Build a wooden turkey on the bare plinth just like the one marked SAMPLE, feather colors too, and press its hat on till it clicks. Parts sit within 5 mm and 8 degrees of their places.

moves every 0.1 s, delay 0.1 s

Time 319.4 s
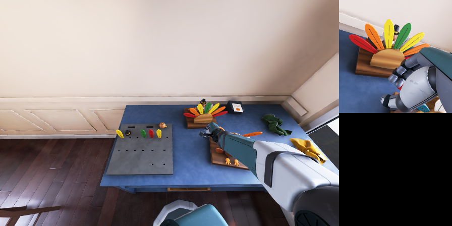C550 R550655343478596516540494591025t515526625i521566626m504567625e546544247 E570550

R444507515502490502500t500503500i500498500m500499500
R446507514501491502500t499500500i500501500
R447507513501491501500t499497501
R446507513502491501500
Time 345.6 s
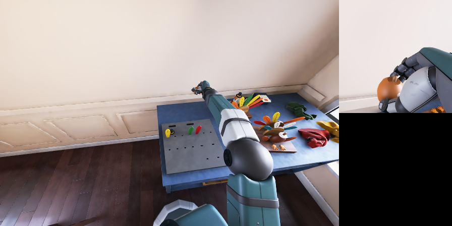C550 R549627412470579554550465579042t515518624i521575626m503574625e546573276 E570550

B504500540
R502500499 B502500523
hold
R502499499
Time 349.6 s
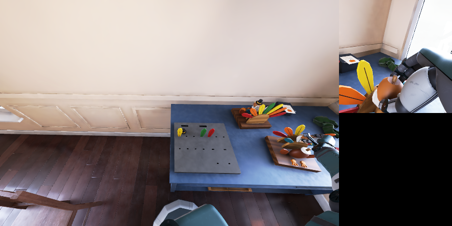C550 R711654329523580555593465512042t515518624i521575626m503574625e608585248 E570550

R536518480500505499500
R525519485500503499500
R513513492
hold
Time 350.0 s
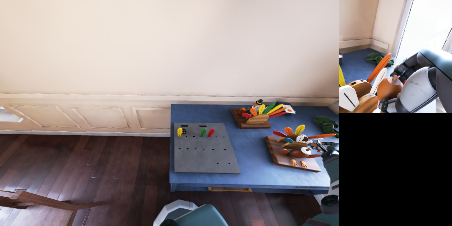C550 R722661323526580554593465508042t515518624i521575626m503574625e613597246 E570550

hold
hold
R501507501
R501513502499499499500
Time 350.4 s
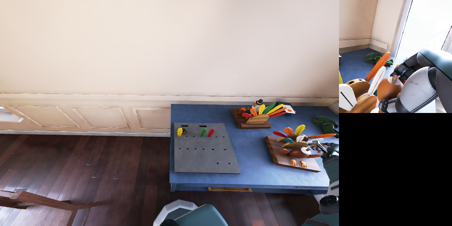C550 R723662323526580554593465507042t515518624i521575626m503574625e614598247 E570550

R500511502
hold
hold
hold
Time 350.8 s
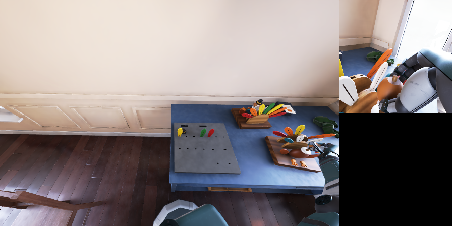C550 R723665323526581553593464509042t515518624i521575626m503574625e614600247 E570550

R501501501499500499500t500513498i500491498
R501502502499499499500
R500503501
R499503500
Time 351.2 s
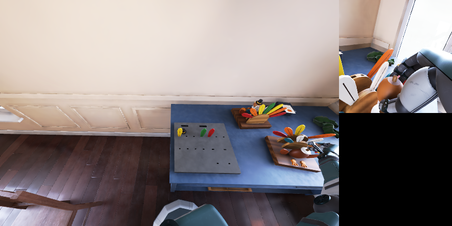C550 R723666324527581553593463510042t514517624i521574625m503574625e614602247 E570550

R499502500
R499504500
R500505500
R500505500
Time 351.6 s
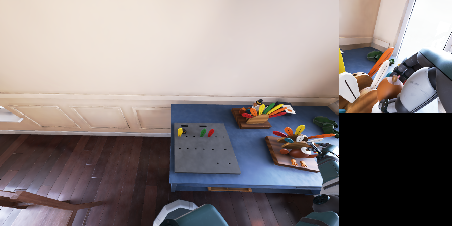C550 R723667324527581553592463510042t515517624i522574625m503574625e614602247 E570550

hold
R501503500
hold
hold
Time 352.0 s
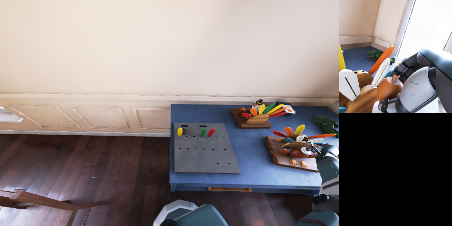C550 R723668324526581553593463510042t515517624i521574625m503573625e614603247 E570550

R501505499
R501510499
R501512499
R501510499
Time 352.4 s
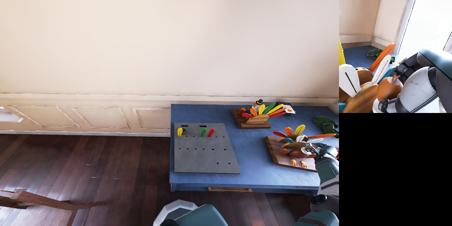C550 R723671323526581552593464510042t515517624i521574625m503573625e615605247 E570550

R501505499501500500500
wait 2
Rt499507499i500496499m501498499
Rt499500500i500499500m500499500
R501502500t500498500i500502500m500502500
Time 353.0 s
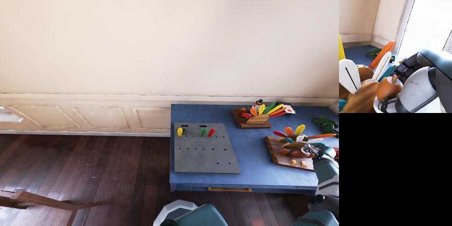C550 R723672323527581553593463509043t516516624i522574625m504574625e615606247 E570550

Rt500496500i500504500m500504500
Rt500493500i500509500m500510500
R500500500500500500500t500493500i499509500
Rt500497500i499505500
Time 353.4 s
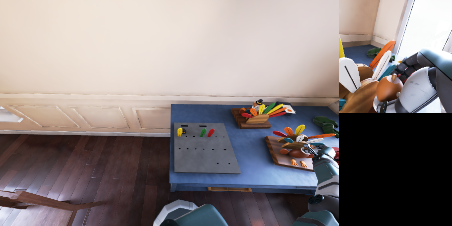C550 R723672323527581553593464509057t515510624i522582625m504582625e615606247 E570550

hold
R501494500
R501484500
R501475500
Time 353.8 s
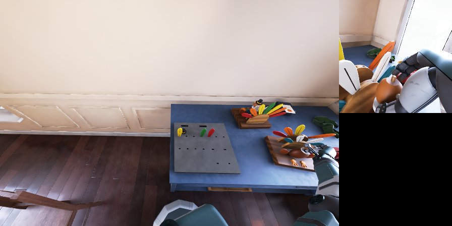C550 R723670323527581553593464509060t515509624i521584625m504584625e614604247 E570550

R500469500
R500474500
R500487500
hold
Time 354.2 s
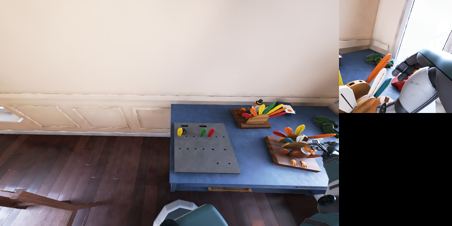C550 R723660323527581553593463509060t515509624i521584625m504584625e614598247 E570550

hold
R500500500
R497499501t500507500i500494500m500494500
R483496505498497500500t500513500i500488500m500488500
R466492510497495500500t500513500i500488500
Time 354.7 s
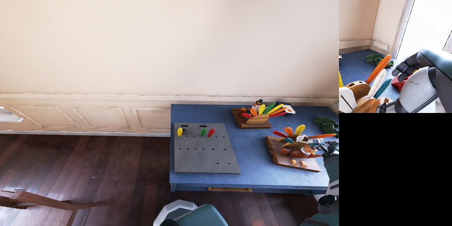C550 R722660324526581553593464510054t516512625i521581625m504581625e612595247 E570550

R453491513496493500500t500511500i500488500m500488500
R447495513495492500500t499500500i500499500m501500500
R446499514494491500500t500506499i500495499m501498500
R445500514493490500500t500503500i500496500m500496500
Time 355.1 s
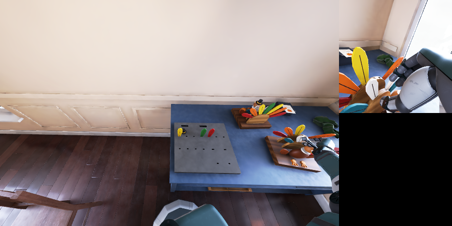C550 R702657328522584550591464521033t515522625i521570625m504571625e604578249 E570550

R444500515492490500500t500504500i500496500m500496500
R444500516492489499500t500503500i500498500m500496500
R445500517492489499500t500509498i500495499m500498499
R446501517492488499500t499500500i501500500m500501500
